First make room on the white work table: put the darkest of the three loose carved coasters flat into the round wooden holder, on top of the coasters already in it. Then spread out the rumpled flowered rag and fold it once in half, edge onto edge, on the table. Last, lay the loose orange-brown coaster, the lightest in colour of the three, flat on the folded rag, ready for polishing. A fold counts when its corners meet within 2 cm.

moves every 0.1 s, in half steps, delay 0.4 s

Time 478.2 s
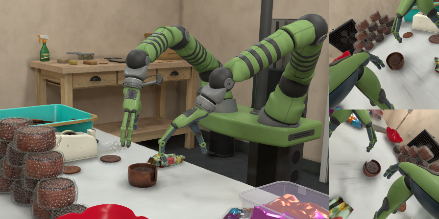C510 R477585620493598517485516402118t515473641i523610644m506610644e515506724 L520590588501599511592495539118t515527641i523390644m506390644e621495629

R526506571493552496500i500488500m500488500 L460500560500538500500i500512500m500512500e481540481
R528506572493552496500t500504499i500488500m500488500 L459498561500538500500t500494500i500512500m500512500e481540481
R528506572495552497500t500505500i500488500m500488500 L460500560500538500500i500512500m500512500
R529506570495550497500t500504498i500488500m500488500 L460498560500538500500t500496498i500512500m500512500
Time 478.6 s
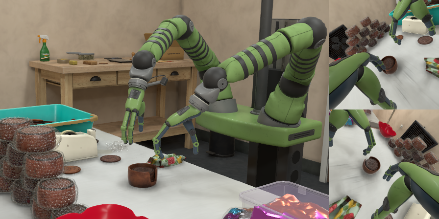C510 R481586629500599515464514408093t515488645i523595644m506596644e521494728 L514590595503599510597495522090t516510644i523405644m506404644e620498627

R529506570495550497500t500510499i500488500m500488500 L460500560500538500500t500493499i500512500m500512500
R528506572495550497500t500508501i500488500m500488500 L460500563501538498500t500493501i500512500m500512500
R528506572494552498500t500512502i500488500m500488500 L459498561500538500500t500488502i500512500m500512500
R529506573494552498500t500512502i500495500m500495500 L460498563500538500500t500488502i500511500m500511500
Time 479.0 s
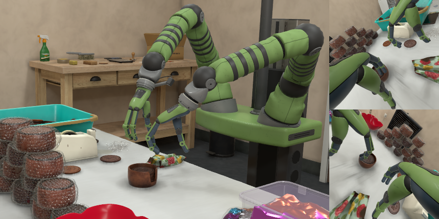C510 R486587639506599511440512421073t515493644i523580644m506580644e532484731 L508591604505599509600494502071t515506644i523420644m506419644e616504624

R531506571493550500500t500512501i500495500m500495500 L460498560500540500500t500488501i500505500m500505500
R531506571493550500500t500512501m500497500 L460500560500538500500t500489501i500503500m500504500
R529506570493550500500t500501500i500498500m500498500 L459500561500538500500t500489500
R531506571493552500500t500505501i500495499m500497499 L459500561500538500500t500498500i499504499m500503499
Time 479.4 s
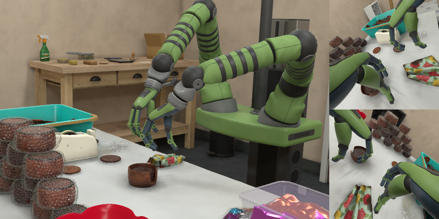C510 R491589651510599504419511443044t515507646i523566644m506567644e546478733 L501591614508599508597494479041t515493646i523437644m506436644e611508623

R531506571494552501500t500504500i500499500m500499500 L460500563500540500500t500499500i500501500m500501500
R530512569494550501500i500498499m500498499 L461504565498538499500t499499500
R526520559494548501500t500500499i500502500m500501500 L464514567498538499500t500492500i500503499m500501499
R519534541494542501500t500501500 L473528568498530499500t500498500i500499500m500499500
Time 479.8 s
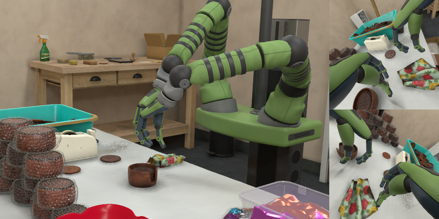C510 R495590660511599498407509463036t515513647i523563644m506564644e561476733 L496591622509599506592494461029t515482647i523439644m506439644e604513624

R510546518496532502500 L483540565500524500500t500498500m500499500
R501550498 L496548554t500501500e482530498
R495548485499510502500 L501546543500508500500e493526496
R495534485 L505532529
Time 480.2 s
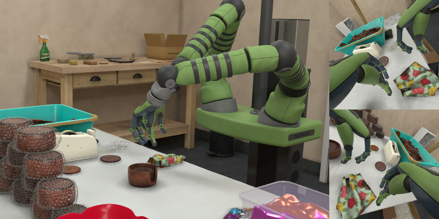C510 R499593669509599492401508488030t515518647i523563643m506563643e574478732 L490593632511599504582493443023t515479647i523441643m506440643e595518625

L504518517
hold
hold
hold
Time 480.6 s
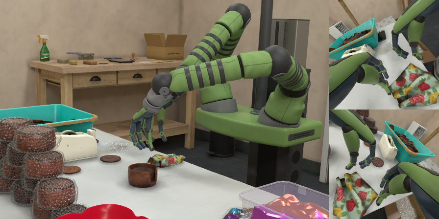C510 R499600668507599491400507497030t515518647i523563643m506563643e577485727 L490600639511599503578493438026t515480647i523439644m506438644e593522625

L501498503
R501500503 L501500503
R500514500 L500512507
R498530496 L501528510
R499544494 L502542511
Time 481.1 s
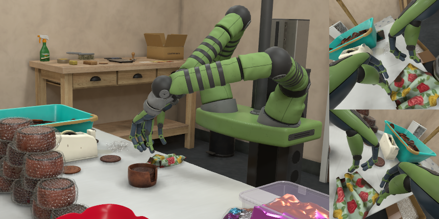C510 R499601667507599490400507497030t515518647i523563643m506563643e577486726 L490601640511599503578493438026t515480647i523439644m506438644e593522625

R500548493 L505548510
R506542494 L510542506
R511532493 L515534502
R515524495 L517524499
R517518496 L515520498
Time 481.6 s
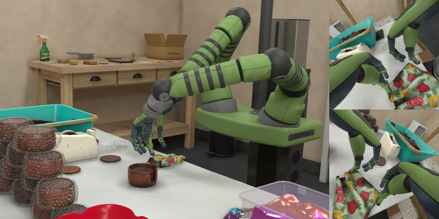C510 R499606666507599491400507497030t515518647i523563643m506563643e576490723 L490606641511599503578493438026t515480647i523439644m506438644e593524625

R513512499
hold
L503502502
Rt499500500
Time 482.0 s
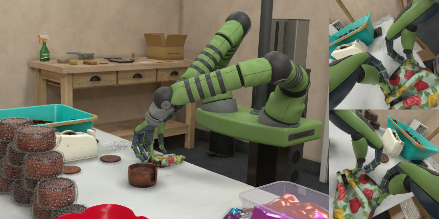C510 R501612665507599491400507497030t515518647i523563643m506563643e577493721 L492612641511599503578493438026t515480647i523439644m506438644e594526623

R501502503 Lm501500501
Rm500501502
Rt500503500i500498501m500499502 Lt500497500i500503500m500502501
Rt500505500i500496501m500496501 Lt500495500i500505500m500504500
Rm500496500 Lt500495500m500505500
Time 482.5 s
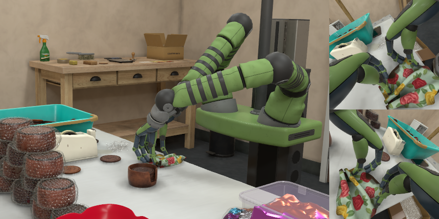C510 R501612665507599490400507497030t515518647i523563643m506563643e578494721 L493612641511599503578493438026t515480647i523439644m506439643e595526623

Rt500505500i500494500m500496501 Lt500495500i500505500m500505500
Rt500505500i500494500m500496501 Lt500495500i500505500m500504501
Rt500505500i500494500m500496501 Lt500495500i500505500m500504501
Rt500505500i500494500m500495501 Lt500495500i500505500m500505500
Rt500505500i500494500m500495500 Lt500495500i500505500m500505500
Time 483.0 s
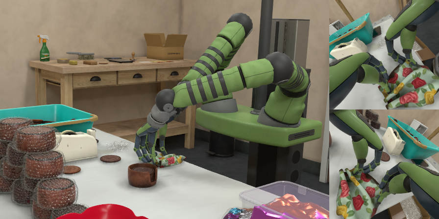C510 R501612664507599490400507497021t515522647i523559644m506558643e578494721 L493612641511599503578493438017t515476647i523444644m506444643e595526623

Rt500505500i500494500m500495500 Lt500495500i500505500m500505500
Rt500505500i500494500m500495500 Li500505500m500505500
Ri500494499m500495500 Lt500495500i500505500m500505500
Rt500505499i500494499m500495500 Li500506500m500505500
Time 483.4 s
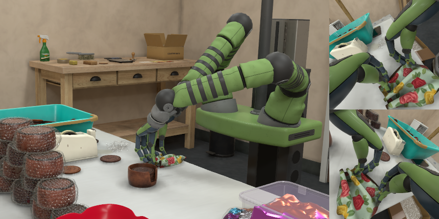C510 R501612664507599490400507497010t515526646i523551644m506551644e578493721 L493612641511599503578493438008t515473646i523450644m506450644e595526623

Ri500495500m500495500 Lt500495500m500505500
Rt500501500m500495500
Rt500506500i498495498m500498499 Lt500494500i498504498m500502499
Rt501512500i497492496m500497498 Lt501488499i497507496m499503497
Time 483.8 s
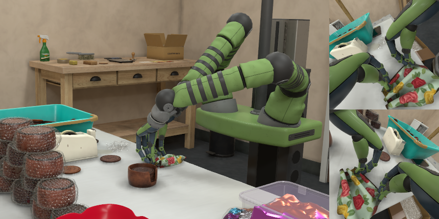C510 R502612664508599490400507497000t515529646i524543644m506545644e578493721 L493612641511599503578493438000t515471646i524456645m506457644e595526623

Rt501518499i496490495m500496497 Lt501482499i496510495m499505497
Lt501483499
R500500504 L499498502i497510495
R500480504 L499478502
R500456504i497490495 L501454503
R502428504500496500500 L505428503500496500500
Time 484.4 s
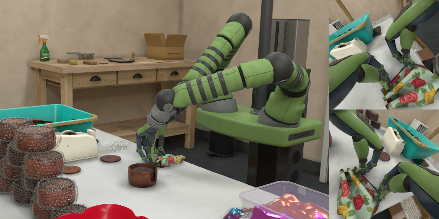C510 R501612664508599490400507497000t515530646i523542645m506543644e578493721 L493612641511599503578493438000t514470646i523457644m506458644e595526623

R506410506500492500500 L513410506500492500500
R511400509500484500500 L526398507500482500500
R516394512500476500500 L539392506500472500500e560412510
R522390514500468500500 L552390507501464498500
R525394516500462500500 L562394511503458499500
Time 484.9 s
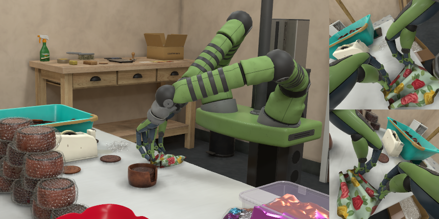C510 R502604665508599490400507495000t514530646i523542645m506543644e578488725 L494604641511599503579493439000t514470646i523458644m506458644e597520624

R525408516498458499500 L567408514503454499500
R528426515498456499500 L571428514503450499500
R529444514498454499500 L575446517501450498500
R532460513498452499500 L576460518501448498500
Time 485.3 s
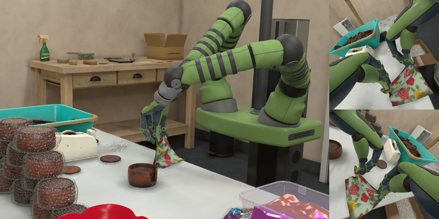C510 R504590666509599491402507483000t514530646i523542645m506543644e577475736 L499589641511599505587493451000t514470646i523458644m506458644e607505626

R530476512498452499500 L576476518501448498500
R530492512498452499500 L575492519503448499500
R531514510498454499500 L576516522502448501500
R531532508498454499500 L573534523500448500500
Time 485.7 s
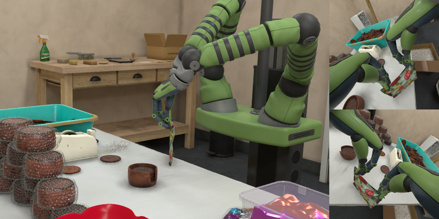C510 R509578668511599494410507458000t514530646i523542645m506543644e571465748 L512577644509599509597493479000t514470646i523458644m506458644e620488634

R530542505498458499500 L569544522500454500500
R527544505498462499500 L560544521500458500500e495448568
R526542504498468499500 L552540519502464501500e485456564
R521534504498474499500 L541534517502470501500e479462560
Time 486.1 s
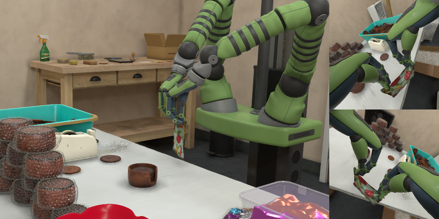C510 R514578670512599496421507438000t514530646i523542645m506543644e561461754 L522578646506599512600493504000t514470646i523458644m506458644e627474646

R517526503498480499500 L534524514500478500500
R512520503498482499500 L526520512500482500500
R510518504498484499500 L522518509500484500500
R508516503498488499500 L521514508500486500500
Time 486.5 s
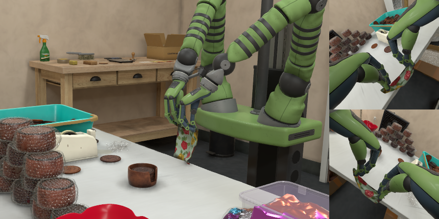C510 R518585670513599498436507424000t514530646i523542645m506543644e553462754 L531585649504599513596493526000t514470646i523458644m506458644e626466657

R508510503498492499500 L516508505
L510502504498494499500
hold
hold
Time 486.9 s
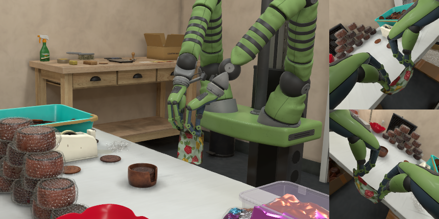C510 R520589670514599499444507417000t514530646i523542645m506543644e548462754 L535589651502599514593493536000t514470646i523458644m506458644e621462665

R499500502
hold
hold
hold
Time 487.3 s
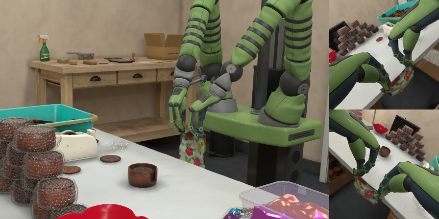C510 R521589670514599499445507416000t514530646i523542645m506543644e547462754 L536590651502599514592493539000t514470646i523458644m506458644e619460669

R501498503
hold
hold
hold
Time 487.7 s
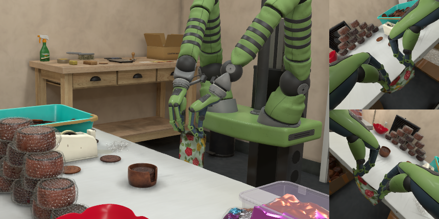C510 R520590670514599499445507416000t514530646i523542645m506543644e547463754 L537590651502599513592493539000t514470646i523458644m506458644e619460669

hold
hold
hold
hold
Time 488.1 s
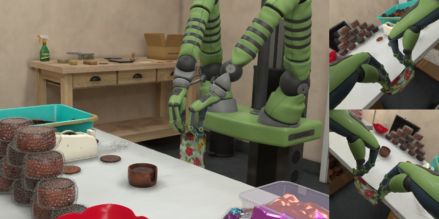C510 R520590670514599499445507416000t514530646i523542645m506543644e547463754 L537590651502599513592493539000t514470646i523458644m506458644e619460669

hold
hold
hold
hold
